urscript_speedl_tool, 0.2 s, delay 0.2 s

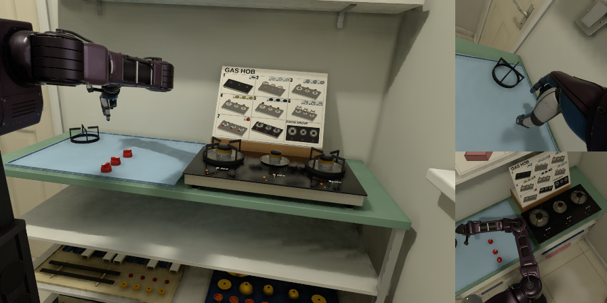R -472 276 1155, -4 100 8, -52 -9 85, 35, tips 13 7 105, 13 72 105, 5 37 62, -8 34 55, -18 33 50. Base. Camera 417, 2 33 94, 100 -6 0

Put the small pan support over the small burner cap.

speedl(in_tool([0.003, 0.004, 0.001, 0.01, -0.01, 0.00]), a=5)
rq_move(146)
set_thumb([0.000, 0.000, 0.000])
set_index([0.000, 0.000, 0.000])
set_middle([0.000, 0.000, 0.000])
set_ring([0.000, 0.000, 0.000])
set_little([0.000, 0.000, 0.000])
set_base([0.010, 0.076, 0.02])
